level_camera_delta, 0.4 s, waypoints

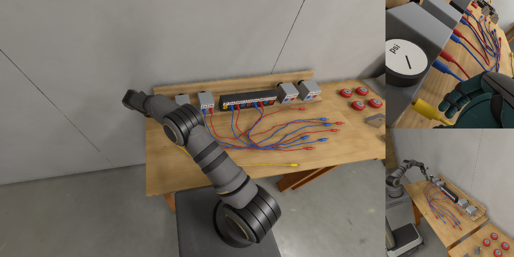R -130 650 498, -4 99 16, 100 4 -2, 18, tips 12 23 105, 20 53 105, 7 54 106. Base. Head -9 55. Camera 1553, 0 82 57, 100 0 0

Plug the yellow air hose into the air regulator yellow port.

R499499500503506502492t501505499i500497500m499497499 E500500
